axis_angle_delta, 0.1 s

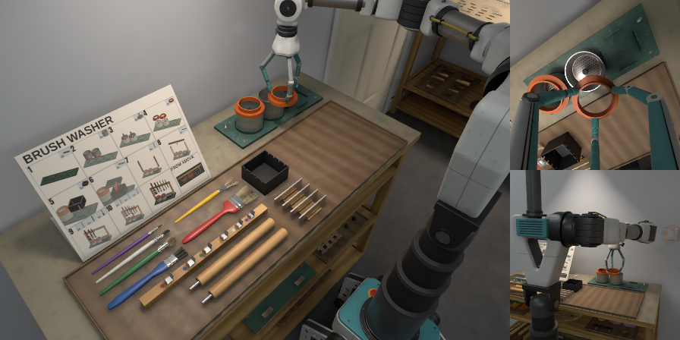R 649 -124 131, -1 0 -100, -88 -47 1, 72, tips 0 -41 199, 37 22 199, -37 22 199. Base. Camera -28 704 851, 48 -50 -72, -71 -71 2

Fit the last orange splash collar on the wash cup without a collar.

position: 3.8 -0.6 -0.6; rotation: -0.27 -0.92 -0.28 0.9; gripper: 5.7; thumb: 0.0 1.4 -0.2; index: -1.9 -1.2 -0.4; middle: 1.9 -1.1 -0.4
base: 0.0 0.0 0.0
